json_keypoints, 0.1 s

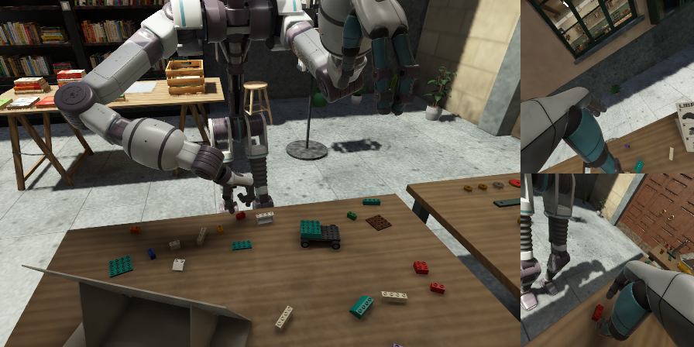R 444 -102 59, 0 0 -100, -32 95 0, 28, tips 21 25 153, 22 92 155, 9 54 93. L 859 44 574, 0 0 -100, -100 0 0, 119, tips 21 14 152, 30 -130 154, 6 -130 154. Base. Camera 1313 -267 723, -83 23 -52, 27 96 -1
{"right": {"points": [443.3, -102.3, 179.3, 451.5, -125.2, 59.4, 436.0, -79.8, 59.3], "thumb": [21.4, 24.6, 153.4], "index": [22.2, 91.7, 155.0], "middle": [8.7, 54.4, 92.9]}, "left": {"points": [859.2, 43.8, 694.0, 789.4, 43.6, 574.2, 928.4, 43.4, 573.8], "thumb": [21.4, 13.5, 151.9], "index": [29.9, -129.6, 153.6], "middle": [5.8, -130.1, 154.5]}, "base": [0.0, 0.0, 0.000]}

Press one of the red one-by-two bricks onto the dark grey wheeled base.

{"right": {"points": [444.5, -101.5, 168.3, 452.7, -124.6, 48.4, 437.0, -78.7, 48.3], "thumb": [21.6, 24.1, 153.4], "middle": [8.7, 54.5, 93.1]}, "left": {"points": [859.3, 43.9, 693.7, 789.5, 43.7, 573.9, 928.5, 43.5, 573.5]}}
